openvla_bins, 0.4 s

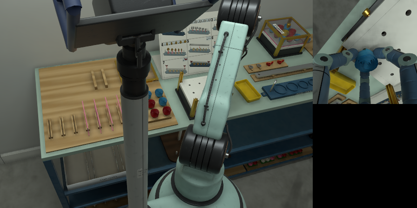R 283 -57 1302, -7 66 75, -54 -66 53, 30, tips 0 -21 147, 21 13 146, -20 11 147. Base. Camera 1030, 7 -65 -75

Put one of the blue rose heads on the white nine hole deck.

128 133 134 130 128 128 28 128 128 128 129 128 128 128 129 128 128 128 128
